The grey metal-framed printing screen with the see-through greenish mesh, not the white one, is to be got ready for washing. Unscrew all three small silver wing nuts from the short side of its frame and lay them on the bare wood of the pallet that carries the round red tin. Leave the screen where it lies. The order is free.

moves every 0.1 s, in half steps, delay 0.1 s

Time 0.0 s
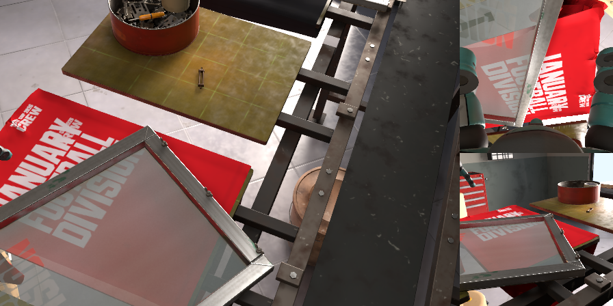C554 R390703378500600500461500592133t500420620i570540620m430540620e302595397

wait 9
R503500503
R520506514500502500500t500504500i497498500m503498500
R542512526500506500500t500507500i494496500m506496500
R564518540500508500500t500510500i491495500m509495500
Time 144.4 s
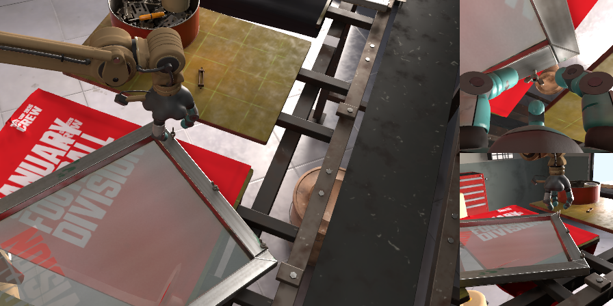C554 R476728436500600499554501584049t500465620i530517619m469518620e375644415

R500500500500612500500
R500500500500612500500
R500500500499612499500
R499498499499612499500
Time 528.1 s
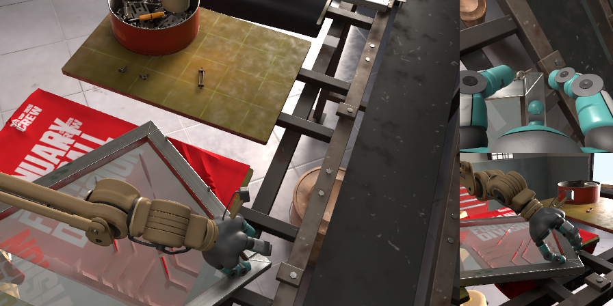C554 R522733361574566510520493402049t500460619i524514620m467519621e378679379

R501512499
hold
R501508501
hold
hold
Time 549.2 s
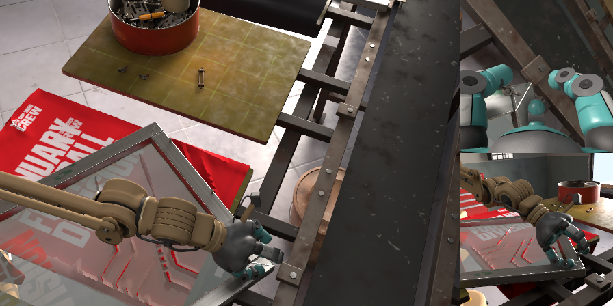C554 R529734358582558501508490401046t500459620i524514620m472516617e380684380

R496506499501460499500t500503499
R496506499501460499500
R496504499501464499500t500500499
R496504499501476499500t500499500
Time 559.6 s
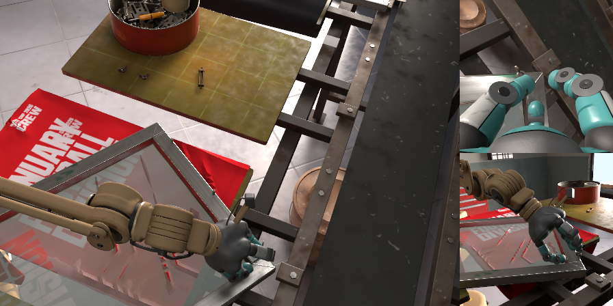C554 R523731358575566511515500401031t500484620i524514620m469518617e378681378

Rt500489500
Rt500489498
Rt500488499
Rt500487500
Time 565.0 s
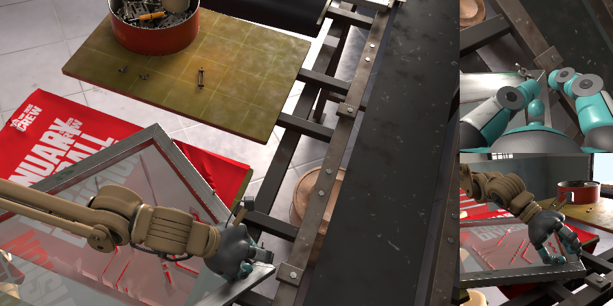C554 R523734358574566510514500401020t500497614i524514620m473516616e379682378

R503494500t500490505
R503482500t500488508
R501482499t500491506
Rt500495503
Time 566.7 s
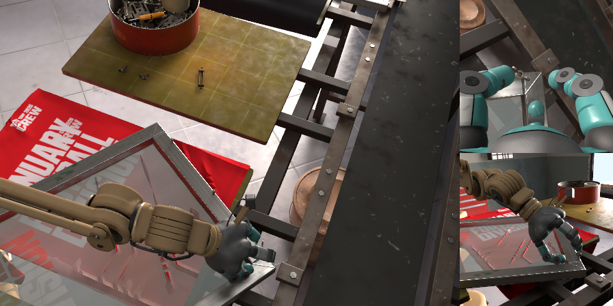C554 R524731358575566511514500401048t500460620i524514620m469518617e378681378

hold
R510496498498508493500
R521496495495516485500
R525500497494520480500
R523502497493520482500
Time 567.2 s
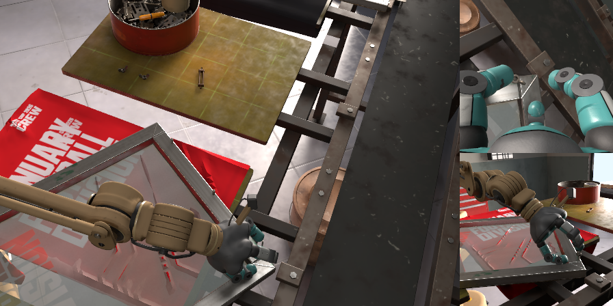C554 R527731357580561504507497400048t500460620i524514620m469518617e379682380

R514508500496514487500
R506514500
R500516500
R499514499500498500500
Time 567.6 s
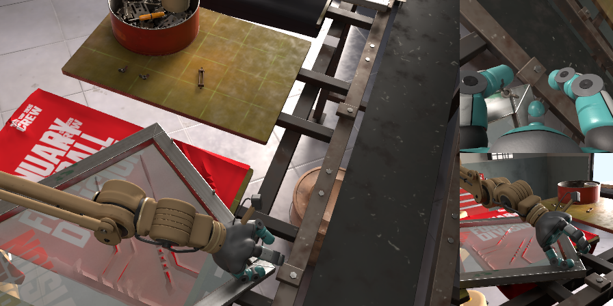C554 R529733357584554496499495400047t500460620i524514620m470517617e380683381

R499512501500484500500
R497510503501468501500
R496508501501460501500t500501500m496502501
R497508500501458499500
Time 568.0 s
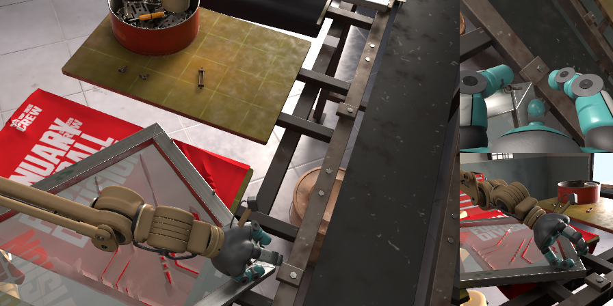C554 R528734357583555508513495401044t500460620i524514620m474515615e380685377

R497506500501458499500
R496506499501460499500
R496506499501474499500t500502499
R497502497
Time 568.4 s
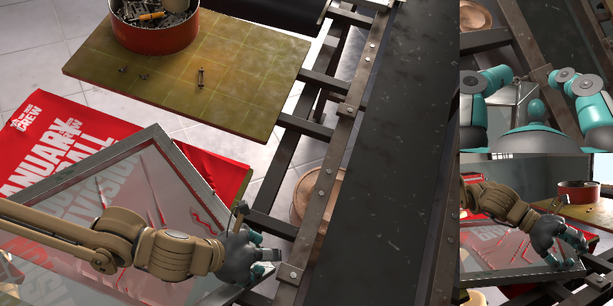C554 R527734358578556530539495408043t500460620i524514620m476514614e381695373

R499496499
R499488499501500499500t500501499
R496488499501510504500
R492492503502520510500
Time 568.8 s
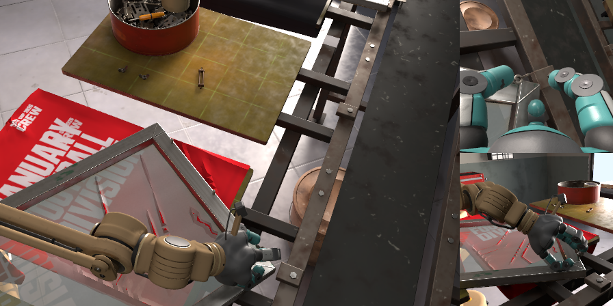C554 R527733357577556530540495408046t500461619i524514620m471517616e380692373

R490496504502524513500t500499501
R489498503502526513500
R489500500503528514500
R489502503503526514500
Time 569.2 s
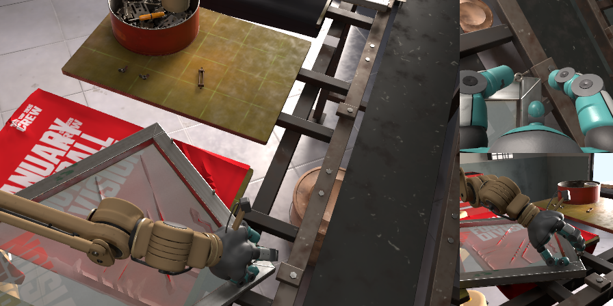C554 R525732357577561519525499403047t500460619i524514620m470517617e379685376

R494508503502516507500
R499514501500506503500
R499512499
hold
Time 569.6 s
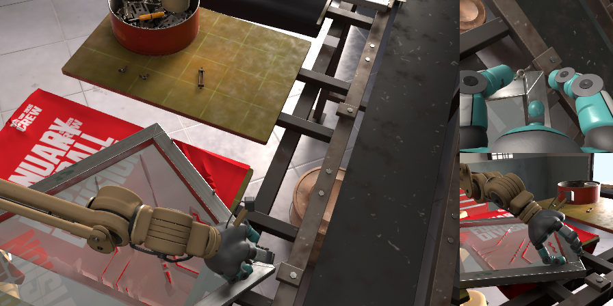C554 R523734358575566511513501401046t500460620i524514620m472516616e379682378

hold
hold
Rt500513502
Rt500511503
Rt500511503
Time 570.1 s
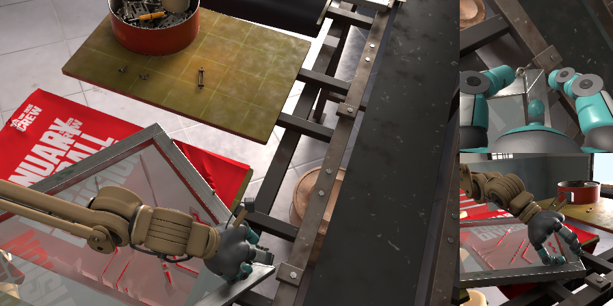C554 R523734358574566510513501401042t500464621i524514620m473515615e379682378

Rt500511501
R504506499t500511500
Rt500511499
Rt500511498
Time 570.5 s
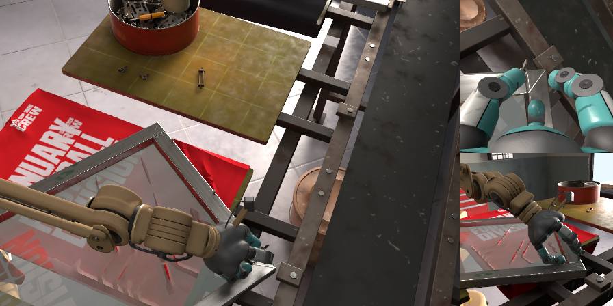C554 R523734358574566510513501401034t500476624i524514620m473515615e379682378

Rt500512497
Rt500517493
Rt500522487
Rt500515490
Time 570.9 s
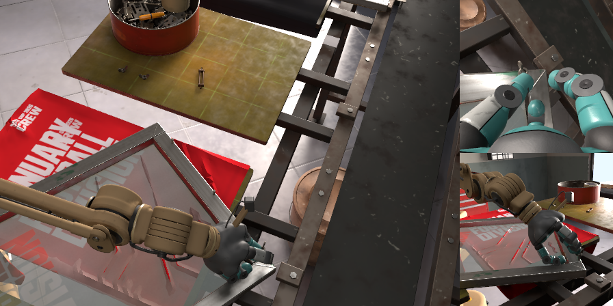C554 R523734358574566510513501401025t500490620i524514620m473515615e379682378

Rt500499499
R504504499t500493502
R503492500t500490505
R503482500t500494504
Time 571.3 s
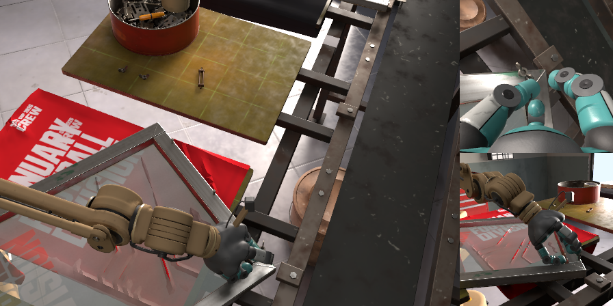C554 R523734358574566510513501401023t500492616i524514620m473515615e379682378

R501484499t500495503
hold
R500498500
hold
Rt500496501
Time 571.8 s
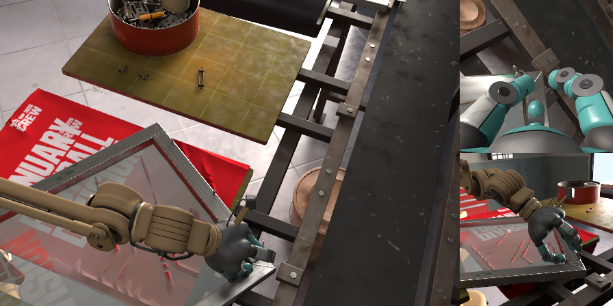C554 R524731358574566511513501401030t500486620i524514620m470517617e378681378

Rt500489501
Rt500489501
Rt500489500
Rt500489499
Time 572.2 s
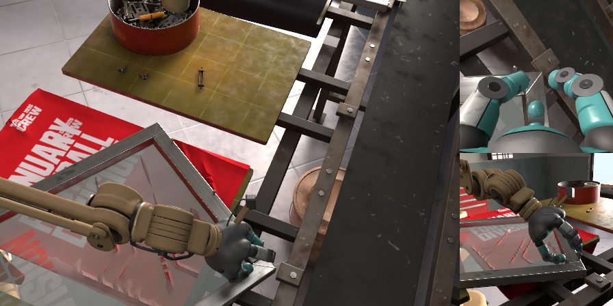C554 R524731358575566511513501401037t500476621i524514620m470517617e378681378

Rt500488499
Rt500487499
hold
Rt500494500
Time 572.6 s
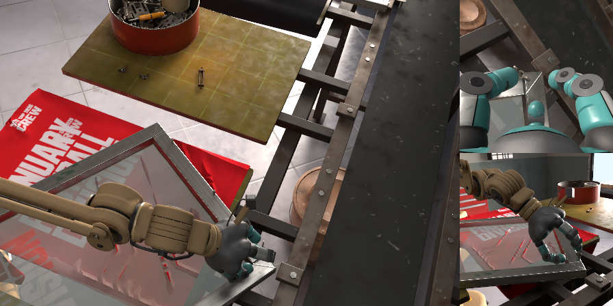C554 R524731358575566511513501401046t500463620i524514620m470517617e378681378

hold
hold
R510498498498510493500
R521498495495520485500
R527500495494526480500
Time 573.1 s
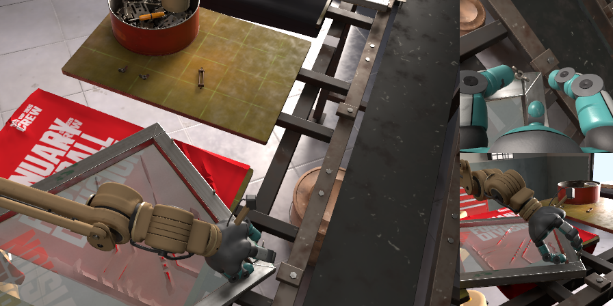C554 R525731357577563507509500400047t500460620i524514620m470517617e379681379

R524502495494524480500
R514508497496514487500
R504514499499506496500
R500514500
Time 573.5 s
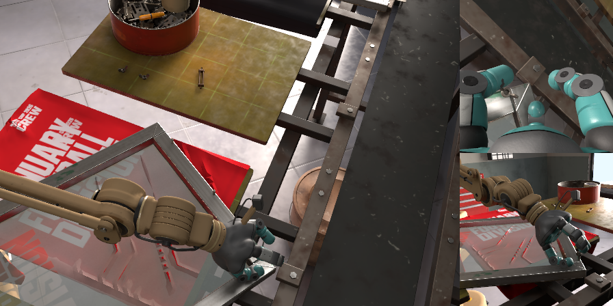C554 R529732356584555494495497400047t500460620i524514620m470517617e380682381

R500514503500498500500
R500512503500486500500
R500512503501476501500
R499510501503470500500
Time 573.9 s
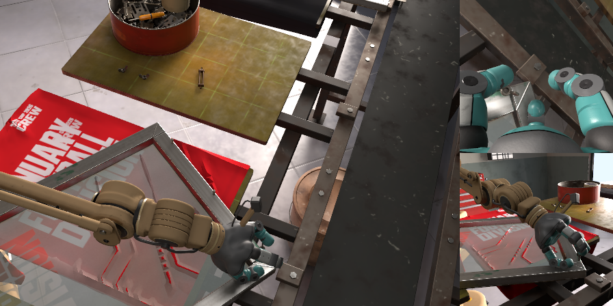C554 R529733356584555497498496400044t500460620i524514620m474515615e380683381

R499508501501468499500
R499508501500466497500
R499508499501466499500
R499508499501466499500t500501499
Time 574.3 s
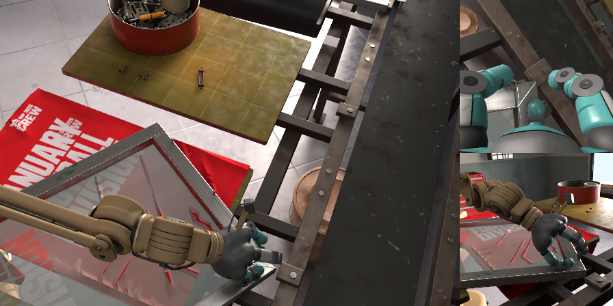C554 R527734357581556517523496403044t500459620i524514620m475514615e380688375

R499508499501468499500
R497506497503478497500t500502499
Rt500502499
R500498497
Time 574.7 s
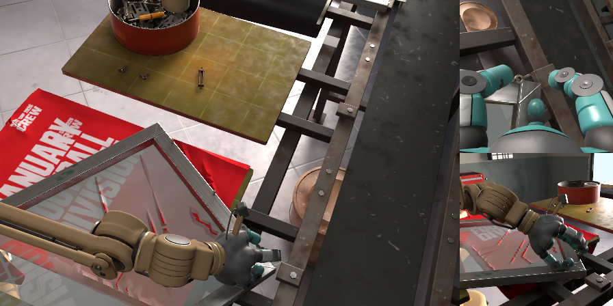C554 R527734357577556531539497408043t500460619i524514620m476514614e381695372

R500490497501500499500t500502500
R496490499501510504500
R492494503502520510500t500501502
R489496506502526513500t500500502
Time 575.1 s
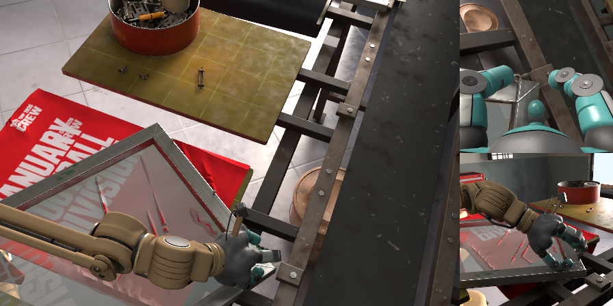C554 R526732357577556529537498407046t500461619i524514620m471517616e381692373

R490498504503526514500t500499501
R490498502503528514500
R490502502502526513500t500499499
R493510502502516507500
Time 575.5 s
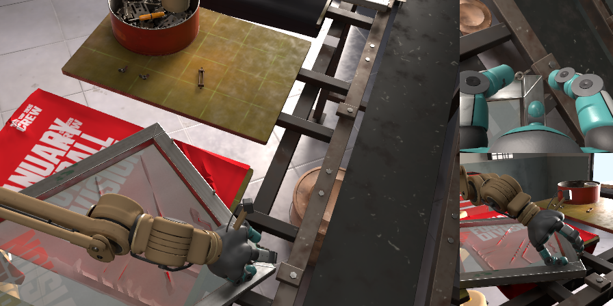C554 R524732358575564514516503401047t500460621i524514620m470517617e379682377

R497514500
R500512500
hold
R503508503
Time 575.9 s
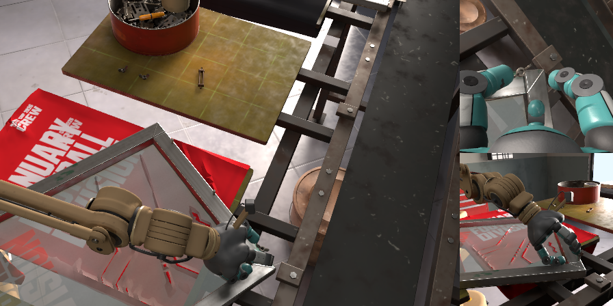C554 R523734357575566511511503401045t500460620i524514620m474515615e379682378

hold
Rt500509500
Rt500511503
Rt500511503
Rt500511502
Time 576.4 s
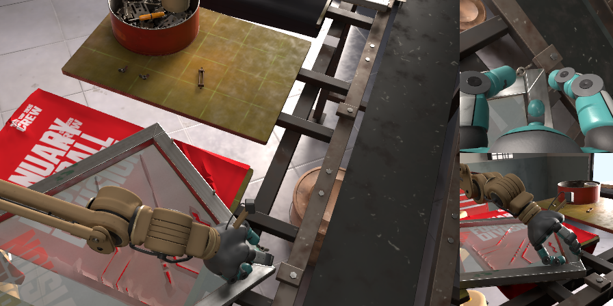C554 R523734358574566511512503401041t500465622i524514620m474515615e379682378

Rt500511501
R506508497t500511500
Rt500511499
Rt500511498
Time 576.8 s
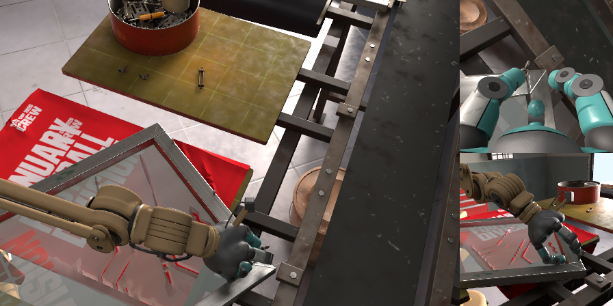C554 R523734358574566511511504401034t500475624i524514620m474515615e379682378

R506506497t500517493
Rt500524486
Rt500518488
Rt500505496
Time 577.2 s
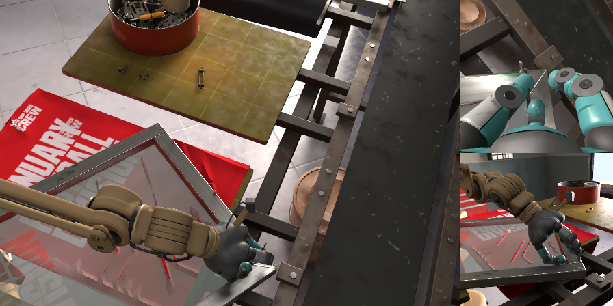C554 R523734358574566511511503401022t500493617i524514620m474515615e379682378

R501506499t500495501
Rt500489506
Rt500491505
R504504499t500493504
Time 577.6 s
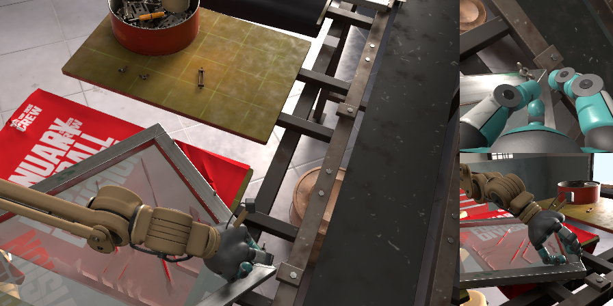C554 R523734358574566511511503401022t500491617i524514620m475515615e379682378

R504494499
R503482500
R501484499
hold
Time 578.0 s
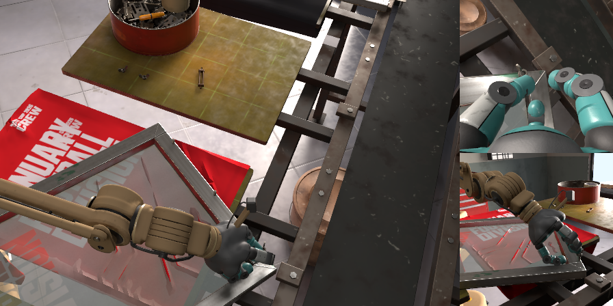C554 R524732358574566511511504401028t500487619i524514620m471517616e379682378

R500498500500500500500
hold
hold
Rt500495501
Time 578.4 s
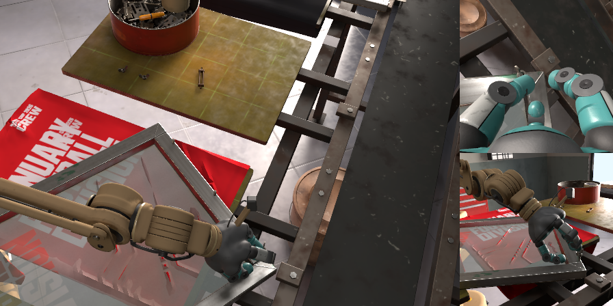C554 R524731358574566511511504401030t500486620i524514620m470517617e379682378

Rt500489501
Rt500489501
Rt500489500
Rt500489498
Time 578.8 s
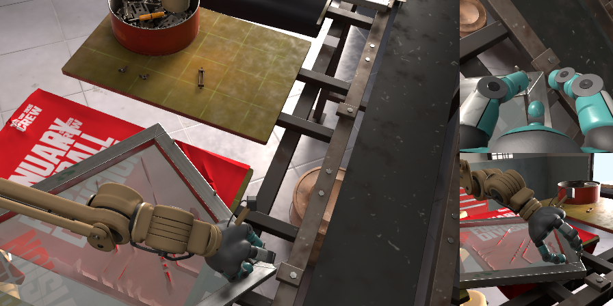C554 R524731358574566511511504401036t500477621i524514620m470517617e378682378

Rt500487499
Rt500487500
hold
Rt500495500
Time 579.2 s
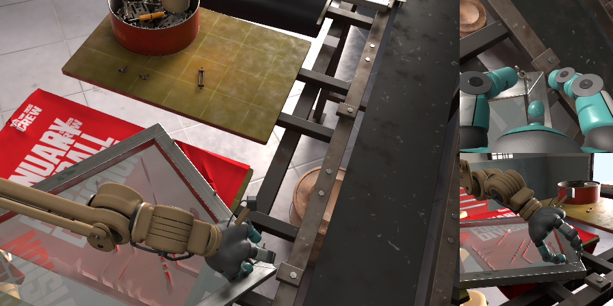C554 R524731358574566511511504401046t500462620i524514620m470517617e378682378

hold
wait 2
R510498496497510492500
R521496493494522483500
R528498494491526480500
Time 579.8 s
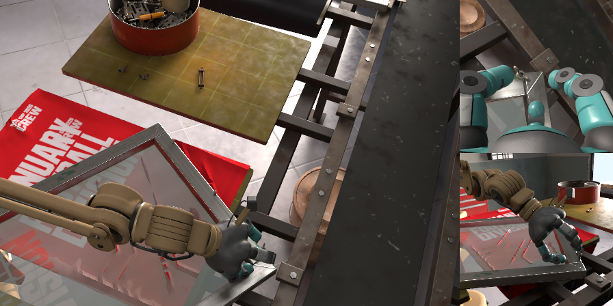C554 R525731357577563506506502400047t500460620i524514620m470517617e379681379

R525502497491524483500
R517510497494516489500
R504514499
R500514500
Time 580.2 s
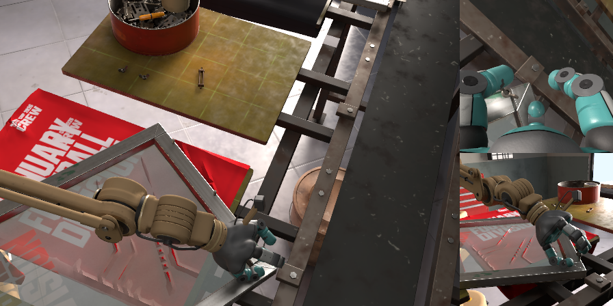C554 R530733356583555492492498400047t500460620i524514620m470517617e380683381

R499514501500498500500
R500512503500486500500
R499510504500474500500
R499510501500470500500
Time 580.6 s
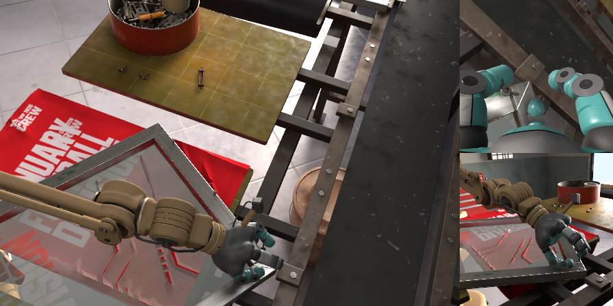C554 R529733356583555495496497400044t500460620i524514620m474515615e380683381

R499508501501468499500
R500508500501466499500
R499508499501466499500
R499508499501466499500
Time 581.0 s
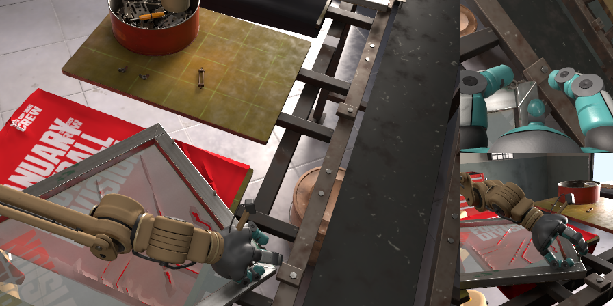C554 R528734357582556515521497402044t500460620i524514620m475514615e380688376

R499506499503468497500
R497506497503478497500t500501500
R497504497
R499498499t500502500
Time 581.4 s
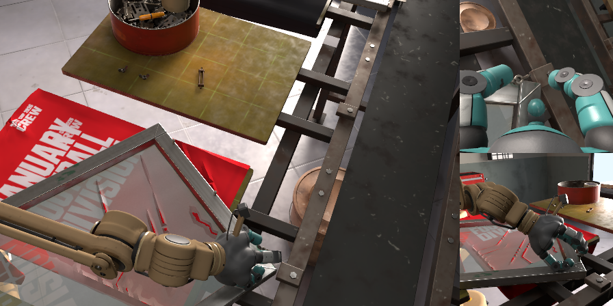C554 R527734357578556530537497407043t500459620i524514620m476514614e381694373

R500490497501500499500t500502500
R499490499501510504500t500502500
R493492502502520510500t500502499
R490496504503524511500
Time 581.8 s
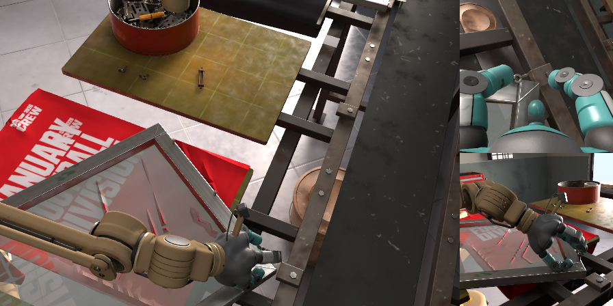C554 R527732356578557526533498406046t500460620i524514620m471517616e380690374

R489498503503524514500t500500499
R490500502503526514500t500499500
R492502503502524513500t500498501
R494508503502514507500
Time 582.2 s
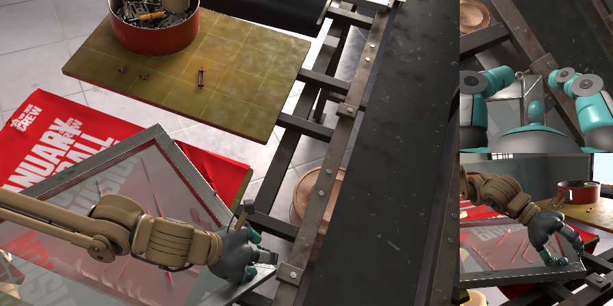C554 R525732357576564514515503401047t500461619i524514620m470517617e379683377

R497514500501506504500
R499512499
hold
hold
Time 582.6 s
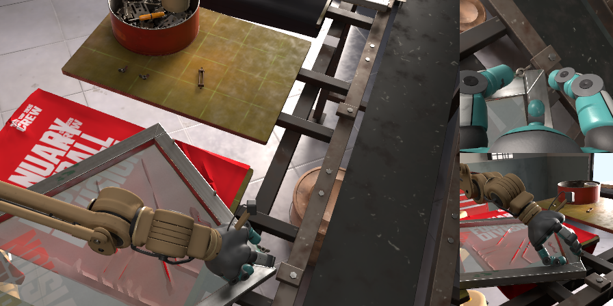C554 R524734357574566510511503401044t500460620i524514620m474515615e379683378

R501506501
Rt500509500
R503506503t500511503
Rt500511503
Rt500511502
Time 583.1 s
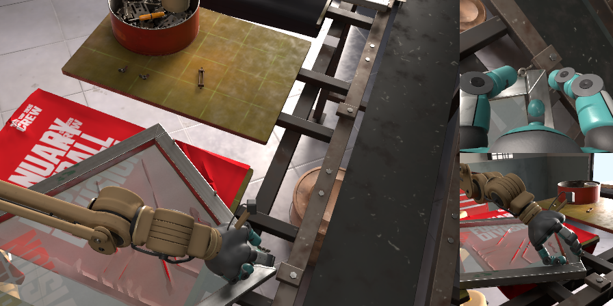C554 R524734357574566511511503401040t500465622i524514620m474515615e379683378

R503506497501500499500t500511500
Rt500511500
Rt500511499
R504506499t500511498
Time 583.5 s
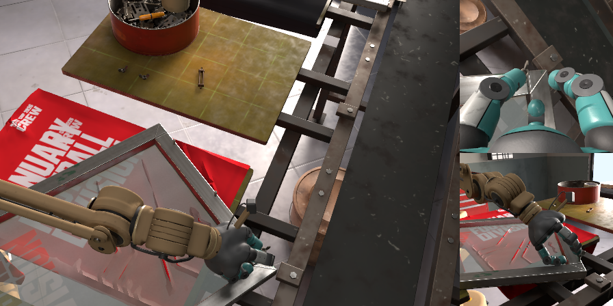C554 R524734358574566511511504401033t500477624i524514620m474515615e379683378

Rt500517493
Rt500524486
Rt500516490
R503506497t500500499
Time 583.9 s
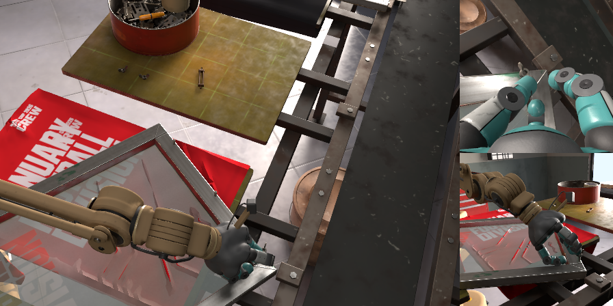C554 R524734358574566511511504401022t500493618i524514620m474515615e379683378

Rt500493502
R503504497t500490505
R504492499t500494503
R504482499
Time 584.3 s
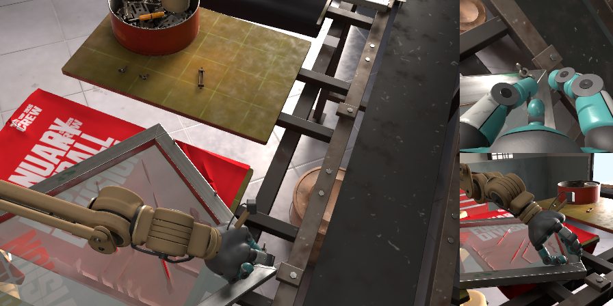C554 R524733357574566511511504401025t500489618i524514620m473515615e379683378

R501484499t500497502
Rt500498501
hold
hold
